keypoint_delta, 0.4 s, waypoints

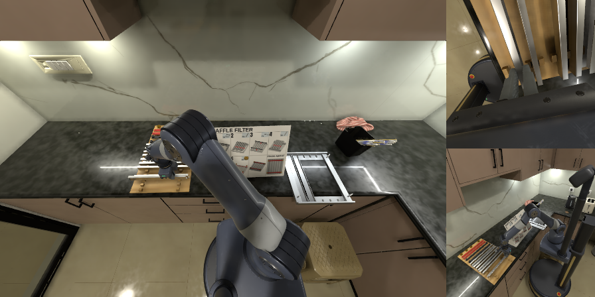R -264 699 372, 0 100 0, -3 0 100, 11. Base. Head 0 52. Camera 786, 0 78 62, 100 0 0

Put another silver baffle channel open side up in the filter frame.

R638422483497501517502500495 B500500500 E500500
